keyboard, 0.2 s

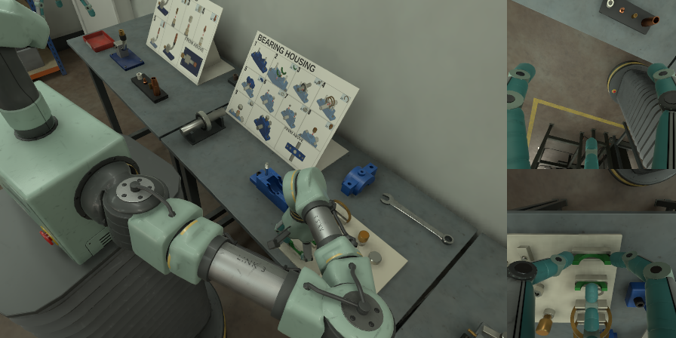R 120 764 432, 7 100 6, -18 -4 98, 50, tips 0 -34 147, 29 18 147, -26 15 146. L -584 467 1065, 0 100 0, 100 0 4, 142, tips 0 82 147, 71 -41 147, -71 -41 147. Base. Camera 792, 0 75 67, 100 0 0

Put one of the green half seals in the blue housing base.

R> r18 w1 x17 thumb 0 5 -1 index -4 -3 -1 middle 4 -2 0
